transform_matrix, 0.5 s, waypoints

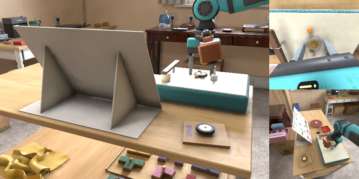R 648 -25 79, 0 0 -100, -99 -13 0, 63. Camera 604 861 341, 30 -88 -36, -95 -32 -2
matrix: 0.128 -0.992 0.000 0.648 -0.992 -0.128 0.002 -0.025 -0.002 0.000 -1.000 0.079; gripper: 0.063

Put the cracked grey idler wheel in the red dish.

matrix: 0.128 -0.992 -0.003 0.648 -0.992 -0.128 0.002 -0.025 -0.002 0.002 -1.000 0.085; gripper: 0.036
